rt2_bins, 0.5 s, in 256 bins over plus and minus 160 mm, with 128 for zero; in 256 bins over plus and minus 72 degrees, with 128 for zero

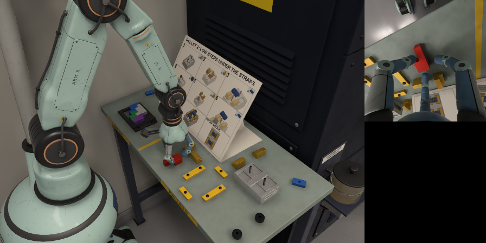R 304 6 889, 0 0 -100, 72 69 0, 45, tips 0 -30 146, 26 15 147, -26 15 147. Base. Camera 10 -697 1679, 32 69 -65, 89 -46 -4

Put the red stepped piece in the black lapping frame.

0 128 128 127 128 128 128 187 128 131 128 125 126 128 131 127 128 128 128 128
